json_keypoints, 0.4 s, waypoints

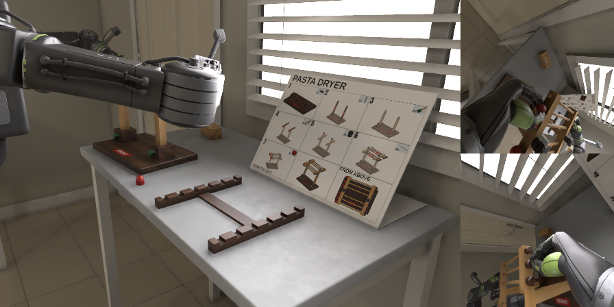R 541 25 253, -10 100 -1, 86 8 -51, 0, tips 15 46 123, 23 51 126, 5 48 124, -10 43 56, -22 42 51. L 507 344 253, 11 -99 -1, -50 -6 86, 13, tips 15 -33 124, 23 -61 125, 7 -60 125, -10 -43 56, -22 -42 51. Base. Camera 0 -915 401, 56 77 -33, 81 -59 0
{"right": {"points": [552.3, -94.8, 253.7, 532.3, 23.8, 258.0, 549.4, 25.4, 247.9], "thumb": [14.9, 46.1, 122.8], "index": [23.2, 51.1, 125.7], "middle": [4.7, 48.5, 124.1], "ring": [-10.2, 43.5, 55.9], "little": [-21.8, 42.0, 51.2]}, "left": {"points": [493.1, 463.6, 253.4, 498.5, 343.3, 266.8, 514.9, 345.4, 238.3], "thumb": [14.8, -32.5, 123.8], "index": [23.5, -61.0, 125.2], "middle": [6.8, -59.8, 125.3], "ring": [-10.0, -42.9, 55.9], "little": [-22.0, -41.6, 50.7]}, "base": [0.0, 0.0, 0.000]}

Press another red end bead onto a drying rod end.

{"right": {"points": [552.2, -91.2, 253.4, 532.1, 27.5, 257.6, 549.3, 29.1, 247.5], "thumb": [17.3, 61.0, 116.1], "index": [21.3, 40.8, 121.3], "middle": [5.2, 41.5, 120.1], "ring": [-10.7, 42.9, 56.6], "little": [-21.4, 42.0, 51.4]}, "left": {"points": [494.0, 462.5, 253.0, 502.6, 342.6, 260.8, 512.5, 343.9, 243.5], "thumb": [16.1, -47.9, 118.7], "index": [21.8, -52.1, 122.1], "middle": [6.5, -51.8, 122.0], "ring": [-10.1, -43.2, 55.8], "little": [-21.7, -41.6, 50.7]}, "base": [-0.3, -0.4, 0.000]}
